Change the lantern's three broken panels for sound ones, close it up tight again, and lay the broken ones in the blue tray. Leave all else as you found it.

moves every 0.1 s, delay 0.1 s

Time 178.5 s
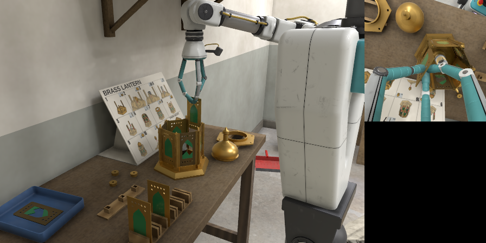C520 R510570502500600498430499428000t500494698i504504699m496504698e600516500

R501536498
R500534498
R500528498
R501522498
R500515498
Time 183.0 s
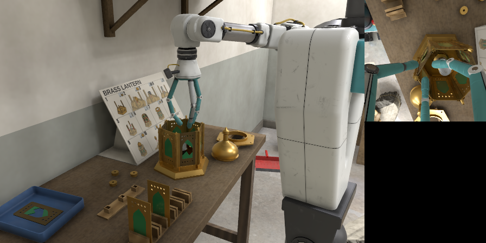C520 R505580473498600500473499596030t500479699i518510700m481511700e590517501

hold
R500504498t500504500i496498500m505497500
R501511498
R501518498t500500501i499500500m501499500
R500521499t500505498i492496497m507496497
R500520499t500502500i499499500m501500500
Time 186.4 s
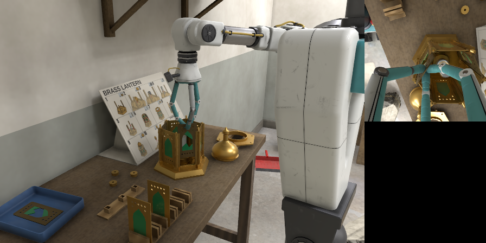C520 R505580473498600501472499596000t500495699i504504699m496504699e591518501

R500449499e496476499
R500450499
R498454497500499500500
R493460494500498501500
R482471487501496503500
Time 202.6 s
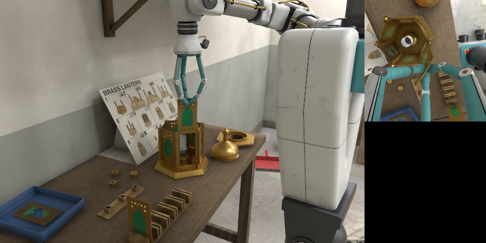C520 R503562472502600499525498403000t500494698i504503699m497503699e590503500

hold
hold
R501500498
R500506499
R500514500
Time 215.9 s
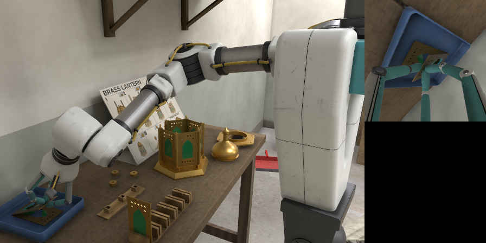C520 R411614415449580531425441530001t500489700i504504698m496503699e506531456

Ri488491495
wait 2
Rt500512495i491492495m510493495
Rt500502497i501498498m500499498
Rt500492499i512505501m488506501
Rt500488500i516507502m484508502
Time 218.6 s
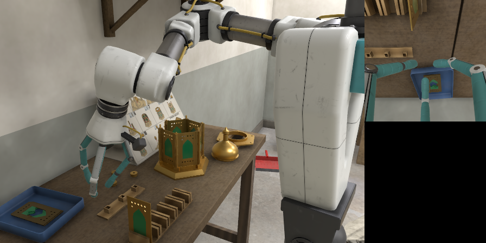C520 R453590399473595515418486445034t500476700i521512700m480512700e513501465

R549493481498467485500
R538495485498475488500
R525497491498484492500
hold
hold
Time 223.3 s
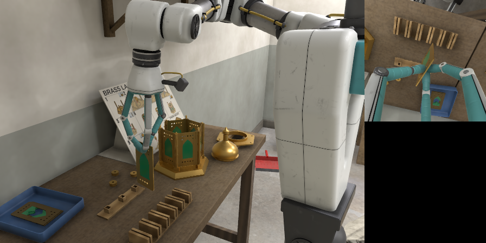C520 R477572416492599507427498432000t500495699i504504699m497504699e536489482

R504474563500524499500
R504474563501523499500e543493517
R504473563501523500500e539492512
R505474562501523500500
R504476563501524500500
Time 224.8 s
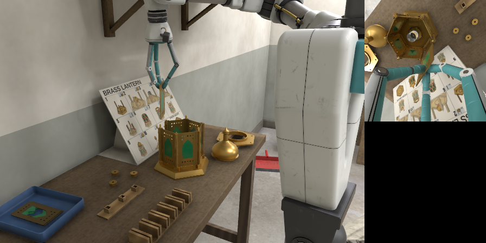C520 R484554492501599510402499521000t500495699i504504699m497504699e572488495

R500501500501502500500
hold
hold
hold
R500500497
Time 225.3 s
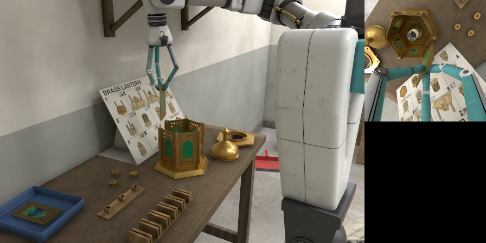C520 R484556494501599511403499525000t500495699i504504699m497504699e572489496

R501502496
R501504495500501500500
R501505496
R501505497
R500505498
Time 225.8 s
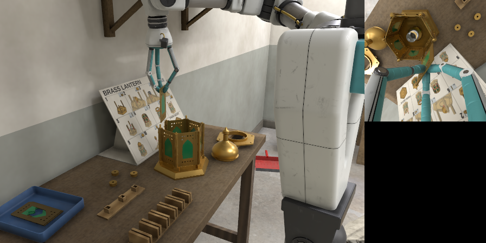C520 R484557493502599511403499525000t500495699i504504699m497504699e572490496

R500506498
R500506498
R500506498
R500505498
R500505498
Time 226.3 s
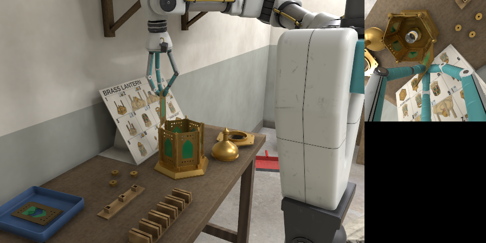C520 R484560493502599511403499525000t500495699i504504699m497504699e572491496

R500505498
R500505499
hold
R501501499
hold
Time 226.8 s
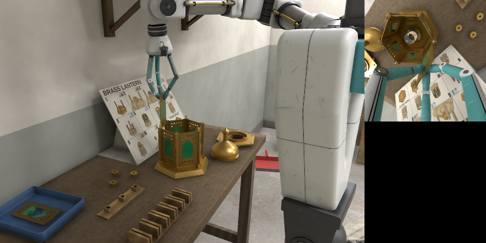C520 R484563493502599511403499525000t500495699i504504699m497504699e572492497

hold
hold
R500506498
R500514498
R500525498e501511503
R500531499e500512503
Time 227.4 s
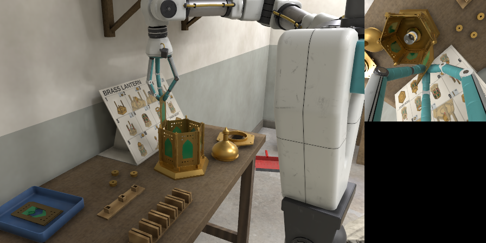C520 R484565493502599511403499525000t500495699i504504699m497504699e572494497

R499535499
R500537499
R500537499
R500535499
R500529499
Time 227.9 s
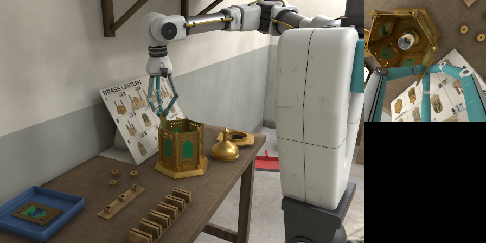C520 R484580493502599511403499526000t500495699i504504699m497504699e571499498

R500521498
R500515498
R500510498
R500506498
hold
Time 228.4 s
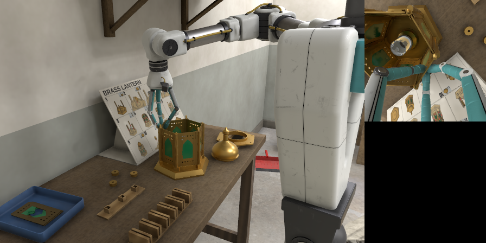C520 R484590493502599511403499525000t500495699i504504699m497504699e570504499

hold
R500499499
hold
Rm523485487
Rt500511496i488492494m512492494
Rt500501500i500500501m500500501
Rt500499500i501500500m499500500
Rt500499500i501501500m499501500
Rt500498499i501500499m499500499
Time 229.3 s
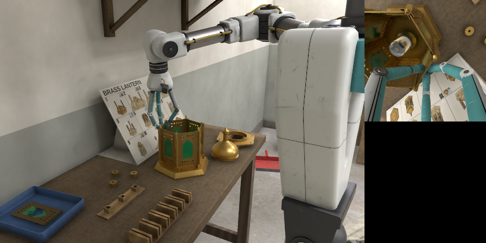C520 R484591493502599511403499525003t500492699i506505699m495505700e570505499

Rt500498499i502501499m498501499
Rt500491500i507503500m492503500
Rt500486500i512506500m487506500
Rt500483501i516508501m483508501
Rt500483500i517509500m483509500
Rt500483500i517509500m484509500
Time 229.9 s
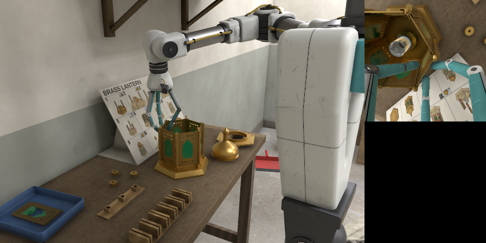C520 R484591493502599511403499525030t500477699i518511699m482511699e570505499

Rt500483500i516509500m484509500
Rt500483500i516509500m484508500
Rt500483500i516509500m484509500
Rt500483500i516509500m485509500
Rt500488500m489506500
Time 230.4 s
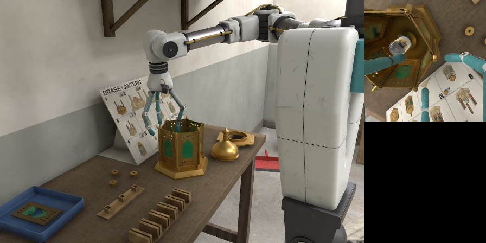C520 R484591493502599511403499525087t500450699i544525699m457525700e570505499

hold
hold
R500494498
R501485498e502492499
R501473498e505487499
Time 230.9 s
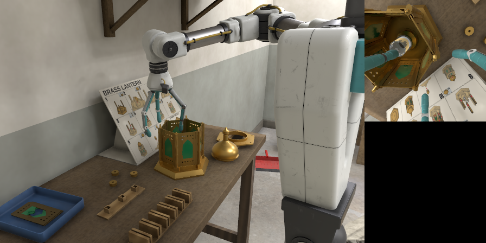C520 R484590493502599511403499525111t500438699i554531699m446531700e570505499

R502463499e505483498
R506461502500499500500
R513468507499498500500
R524479516499496500500
R538490525498494499500
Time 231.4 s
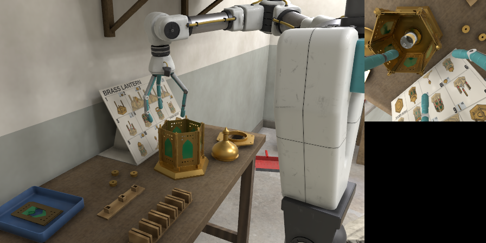C520 R486577495501599510403499524111t500438699i554531699m446531700e573499498

R548498532498493499500
R554503536498492499500e556512502
R557505537498491500500e558513499
R558504537498491500500e557514496
R558505537498490499500e556515493
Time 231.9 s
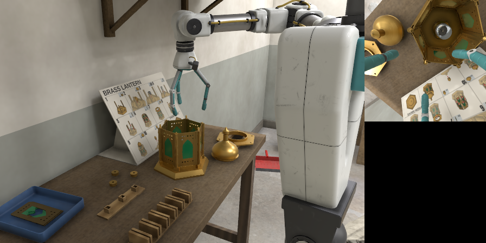C520 R507577509500600507401499513111t500438699i554531699m446531700e594502499

R557507537498490499500e551515491
R555512537498490499500
R553519536498491500500
R551528533498491500500
R549536531498491500500
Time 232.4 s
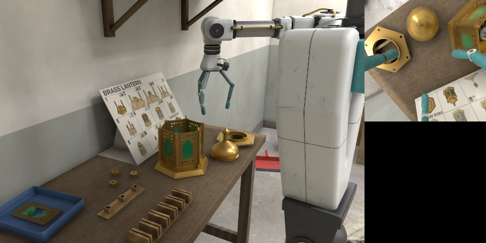C520 R530583525500600503400500499111t500438699i554531699m446531700e616509496

R547540530498491500500
R545543529498491500500
R542543527498491500500
R539543525499491500500
R533537520499492500500
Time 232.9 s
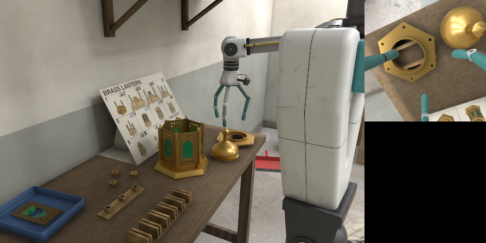C520 R549600538499600499401499485111t500438699i554531699m446531700e628516491

R525528515
R516517509500497500500
R508508504
hold
hold
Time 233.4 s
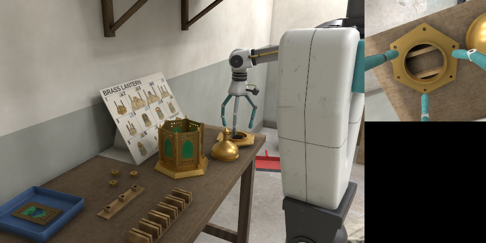C520 R558611544499600498402499479111t500438699i554531699m446531700e631518490

hold
R500504499500499500500
R499510499
R499516499
R499518498
R500517498
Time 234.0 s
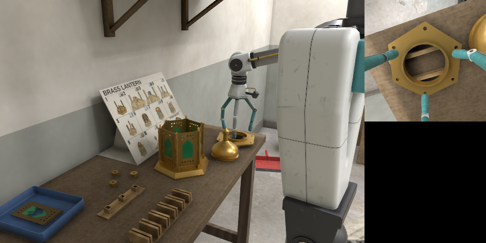C520 R558615544499600498402499478111t500438699i554531699m446531700e630518490

R500514498
R500509499
hold
hold
Rm499501500
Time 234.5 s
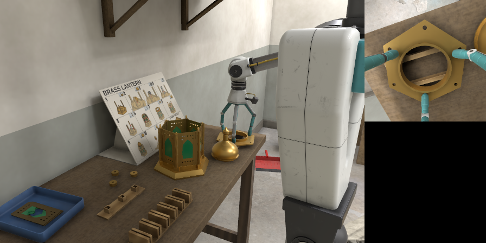C520 R557619544499600498402499478111t500438699i554531699m447530699e629519491

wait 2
Rt500506500i495497500m504498500
Ri491495500
Rt500506500i495497500m505498500
Rt500501500i499500500m505497500
Rm505497500
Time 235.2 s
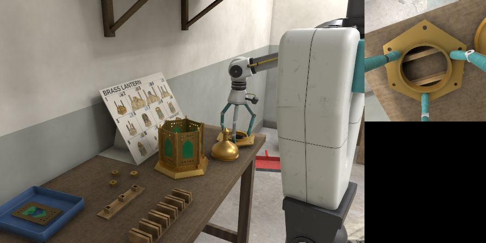C520 R557620544499600498402498478104t500443699i550529699m449530699e629519491

Rt500507500i492495500m508495500
Rt500510500i488492500m512493500
Rt500511500i486492500m514492500
Rt500512500i485491500m515491500
Rt500514499i486492499m517489499
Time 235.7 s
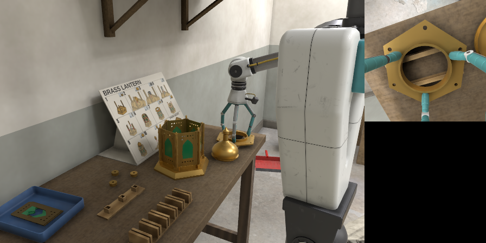C520 R557620544499600498402499478100t500444699i548528699m450529699e629519491

Rt500515499i484491499m519488498
Rt500516499i483490499m520487498
Rt500517499i481488499m522486498
R500499498t500518498i480488498m523485497
Rt500519498i478487498m525484497e499497501
Rt500520499i477486498m526483497
Rt500521498i475484497m528482496
Rt500522498i474483497m529481496
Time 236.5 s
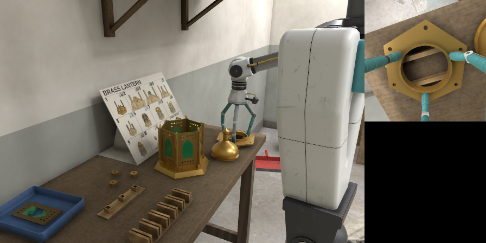C520 R558620544499600498403498478098t500446699i547528699m451529700e629519491

Rt500523497i472483496m531480495
R500495498t500525498i471482496m532479495
R500487499t500526497i470481495m534478494
R499477499t500527497i468479495m536478494
R497469497t500528496i467478494m537477493
R495464494t500529497i465477494m538476493
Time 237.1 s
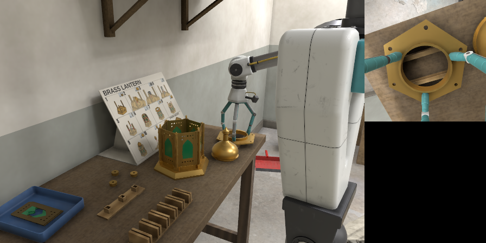C520 R558617544499600498402499478098t500446699i547529699m451529700e629518491

R493463491t500530496m539475492
R489460487500499500500t500528497i466477494m537476493
R483456482i467478494m536477493
R476452476t500527497m535477494
R471452472500499500500m532482495
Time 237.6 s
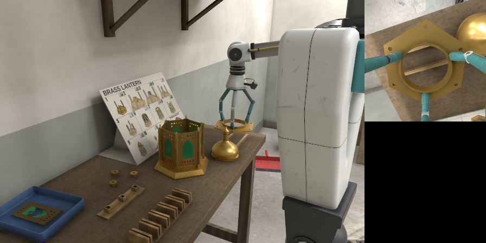C520 R554602541499600498403499477095t500446699i546529699m454527699e631517490

R468455469t500523498i472480496m528486496
R467459467t500520499i475481497m524488497
R464462465500499500500t500518499i478482498m522489498
R463466463i478483497m520489498
R461470461500498500500i477484497m520488498e475483508
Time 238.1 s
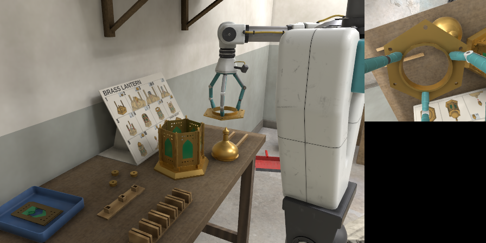C520 R541585528499600498403499476096t500446699i548528699m454527699e626513492

R459475460t500520498i473483496m521487497e472481509
R458479459i473482496e468480509
R457483458499499500500
R457486457i475482496
R456487457500499500500i476482497
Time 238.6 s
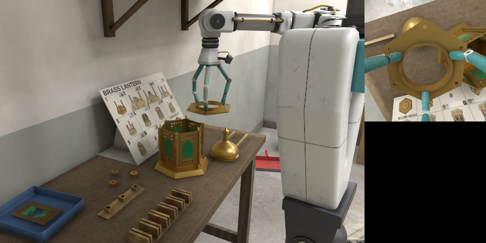C520 R523575512499600499403499475096t500446699i549528700m455527699e613506496

R457488457500499500500
R458488458t500519499i476483497m520488498e461486504
R463493463
R470500471500499501500
R480509480t500520498i474482496m520487497
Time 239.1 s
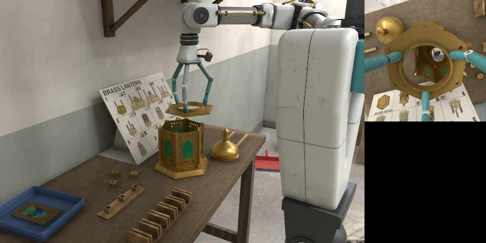C520 R505571495500600499404499473096t500446699i549528700m455527699e596500499

R489516488
R496516493
Ri475481496m521487497
hold
Rt500519499i476482497m520487498
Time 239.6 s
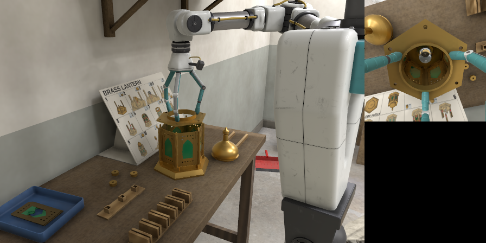C520 R499577490499600498404499473096t500446699i549528699m455527699e590501499

hold
hold
R500499499t500521498i474481496m521487497
R500501500500501502500t500522498i473480496m522486497
R501503500
R501504499501501502500
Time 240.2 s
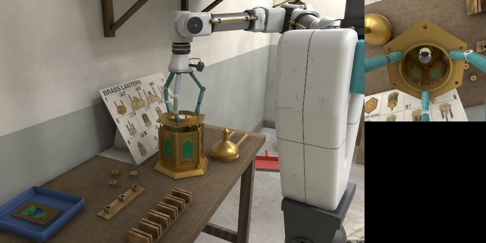C520 R499578490498600498404498473096t500446699i549527700m455526700e590501500

R501504499
R500504499t501521498i474480496
R500505498
R500505498
R500505498
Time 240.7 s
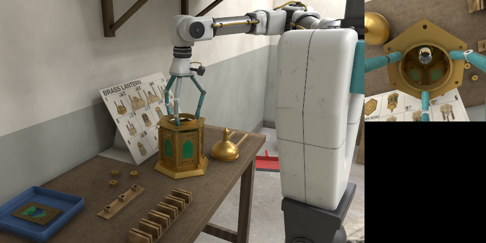C520 R500581490497600499404497474096t500446699i549527700m455526700e592503500

R500504499
R500503499
R500503499
R500502498
R501501498t501521498i475481496m520487497
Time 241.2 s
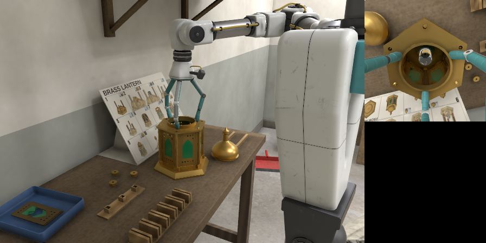C520 R499583491497600499404497474095t500446699i549527700m455526700e591504500

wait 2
Rt501517499i478482497m516491498
R500499498t501515499i481484497m512494499
Rt501513499i482485498m510495499
R500497499t501514499
Rt501514499
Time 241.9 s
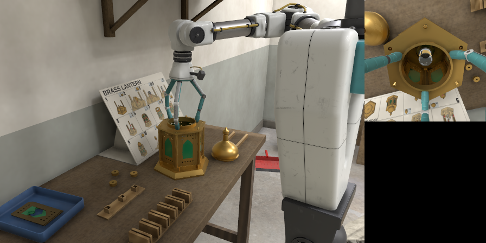C520 R499584490497600499404497474096t500446699i550528699m455526699e591504500

Rt501514499
hold
R500499498t501511500i485488499m509495500
Rt500504500i494495500m503498500
Rt500499500i501500500m499500500
Rt500499500i501501500m499501500
Rt500497500i503502500m497502500
Rt500497500i503501500m497502500
Rt500494500i504502500m494504500
Ri503502500
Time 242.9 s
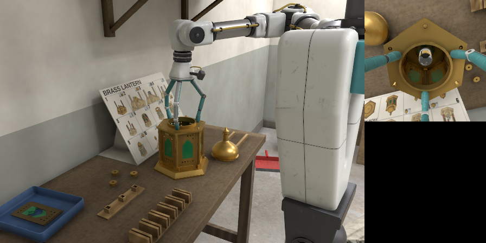C520 R499584490497600499404497474102t500443699i552529699m452527699e591504500

Rt500497500i500501500
hold
R501498499
R500492499500500499500i499500500
R500486498
R499481498499500498500
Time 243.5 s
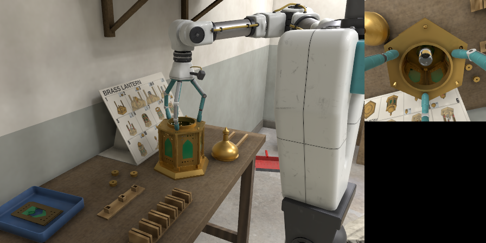C520 R500583491497600499404497474110t500438699i554531699m447530699e591504500

R500480498
R500485499
R500491498500500499500
hold
hold
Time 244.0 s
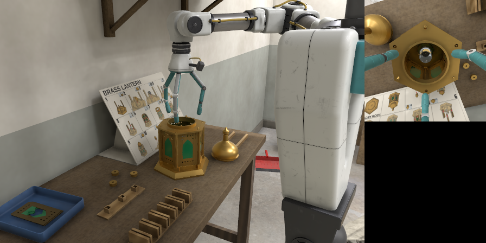C520 R500577490499600498404498474110t500438699i554531699m447530699e590502500

hold
R499490498500494500500t500504500i498499500m502499500
R495483496500488500500t500509500i493496500m507496500
R485482490500481500500t500513500i489494500m510494500
R474488482500476500500t500513500i489494500m510494500e475493499
